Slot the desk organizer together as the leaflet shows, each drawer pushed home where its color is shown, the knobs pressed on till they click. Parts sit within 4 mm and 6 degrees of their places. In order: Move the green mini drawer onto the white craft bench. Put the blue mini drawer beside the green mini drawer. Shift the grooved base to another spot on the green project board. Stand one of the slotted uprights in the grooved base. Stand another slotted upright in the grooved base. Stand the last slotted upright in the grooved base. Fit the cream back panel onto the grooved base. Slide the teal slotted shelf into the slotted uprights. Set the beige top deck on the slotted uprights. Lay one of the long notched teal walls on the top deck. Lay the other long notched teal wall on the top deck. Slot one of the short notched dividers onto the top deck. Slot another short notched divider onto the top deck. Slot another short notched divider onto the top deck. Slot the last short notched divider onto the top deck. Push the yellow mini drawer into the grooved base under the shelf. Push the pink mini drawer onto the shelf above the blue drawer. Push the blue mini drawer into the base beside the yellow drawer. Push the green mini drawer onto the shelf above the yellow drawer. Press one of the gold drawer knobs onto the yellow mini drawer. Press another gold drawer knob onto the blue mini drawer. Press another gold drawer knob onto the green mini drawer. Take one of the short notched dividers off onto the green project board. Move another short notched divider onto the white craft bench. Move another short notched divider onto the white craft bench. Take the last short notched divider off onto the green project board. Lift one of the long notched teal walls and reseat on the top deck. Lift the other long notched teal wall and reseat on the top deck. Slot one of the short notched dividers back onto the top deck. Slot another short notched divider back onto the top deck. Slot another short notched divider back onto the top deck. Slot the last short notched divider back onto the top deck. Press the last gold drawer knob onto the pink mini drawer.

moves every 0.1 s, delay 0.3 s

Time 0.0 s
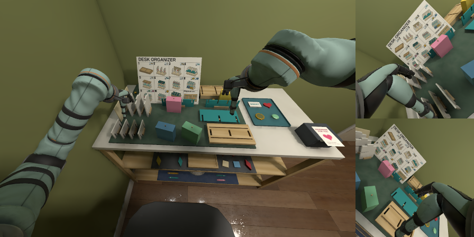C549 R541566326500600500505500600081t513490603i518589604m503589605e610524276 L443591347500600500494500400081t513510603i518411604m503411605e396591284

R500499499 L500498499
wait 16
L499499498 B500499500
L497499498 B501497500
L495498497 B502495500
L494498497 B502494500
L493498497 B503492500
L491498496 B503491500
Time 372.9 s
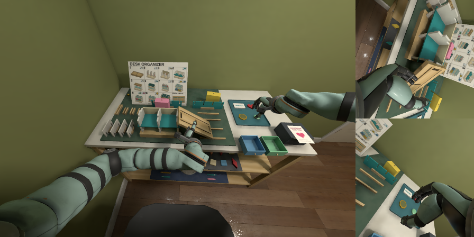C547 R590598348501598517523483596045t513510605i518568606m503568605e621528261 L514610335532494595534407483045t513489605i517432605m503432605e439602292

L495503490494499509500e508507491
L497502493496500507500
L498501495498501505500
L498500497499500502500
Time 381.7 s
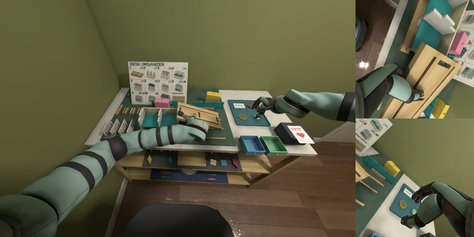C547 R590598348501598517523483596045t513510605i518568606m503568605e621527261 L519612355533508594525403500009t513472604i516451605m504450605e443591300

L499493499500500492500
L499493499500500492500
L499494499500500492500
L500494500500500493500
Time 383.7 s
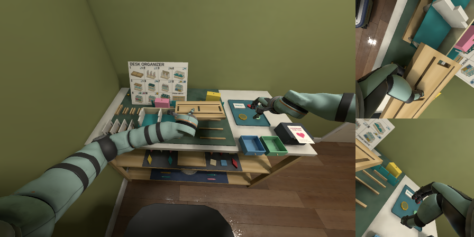C547 R588599349499598518519483597045t513510605i518568606m503568605e621528261 L517605356534499594494400501009t513472604i516451605m504450605e435592300

R484505503501492504500 L481494501503499501500
R485505503501492504500 L480495502
R485506502501492503500 L480496502501500500500
R485507502501492503500 L480497500t503479491
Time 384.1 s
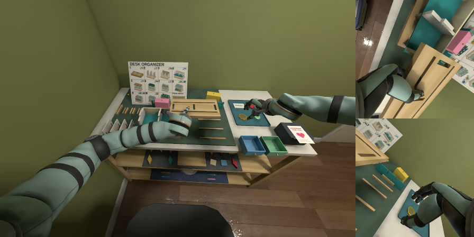C547 R582602350493598519510482598045t513510605i518568606m503568605e620530263 L511602357534495594496400497009t513472604i516451605m504450605e429591300

R485507503501492503500 L479498500
R485506503501492503500 L479498500
R485506503501492503500 L480498500
R485507503502492504500 L480498500
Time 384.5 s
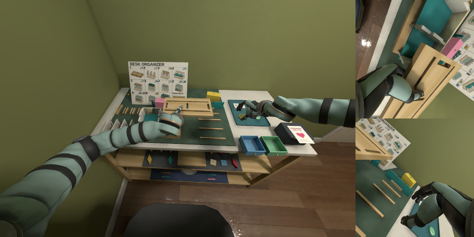C547 R576606352486597518499481598045t513510605i518568606m503568605e620532266 L502602358534494594496400495009t513472604i516451605m504450605e421590299

R485506503502492504500 L480498500
R485506503501492503500 L480499501
R485506503501492503500 L481499501
R484506502501492503500 L480498500
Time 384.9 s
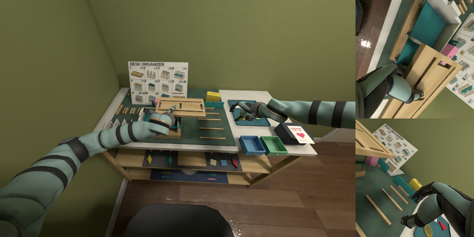C547 R570609354478596518488479597045t513510605i518568606m503568605e618536270 L494602359534494594496400495009t513472604i516451605m504450605e413589297

R485506503501493503500 L480498500
R485507503501493504500 L480498500
R485507503501492504500 L480498500
R485507503501492503500 L480498500
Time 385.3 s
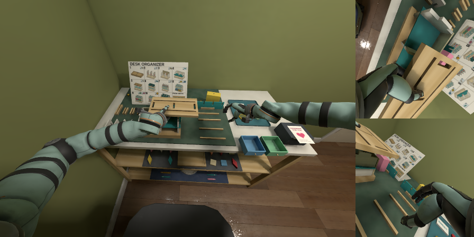C547 R563613356472595516477477595045t513510605i518568606m503568605e616539274 L485602359534494594496400495009t512472604i516451605m504450605e405587294

R485507503502492503500 L480498501
R485506504502492503500 L480497501
R485506504501492503500 L481497500
R485506504501493503500 L483499500
